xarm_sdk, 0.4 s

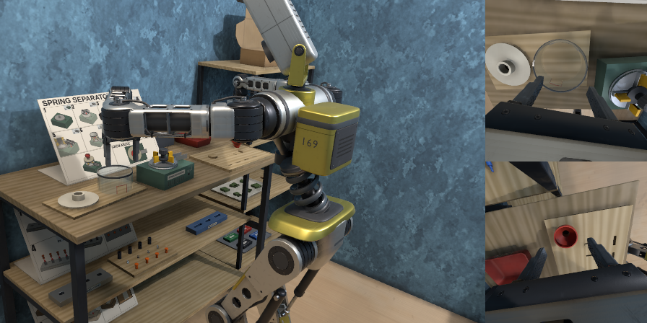R 565 -427 103, 0 0 -100, -100 -7 0, 79. L 519 231 109, 0 0 -100, -18 -98 0, 84. Base. Camera -536 1004 573, 56 -76 -33, -79 -61 8
right.set_servo_cartesian([564.6, -427.4, 103.3, 179.9, 0.1, -86.0])
right.set_gripper_position(611)
left.set_servo_cartesian([519.2, 230.7, 109.1, 179.9, 0.2, -10.3])
left.set_gripper_position(648)
base.move(0.0, 0.0, 0.0)

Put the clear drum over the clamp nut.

right.set_servo_cartesian([564.7, -427.5, 103.0, 179.9, 0.1, -86.0])
left.set_servo_cartesian([526.9, 234.4, 106.1, 179.9, 0.2, 5.2])
left.set_gripper_position(594)
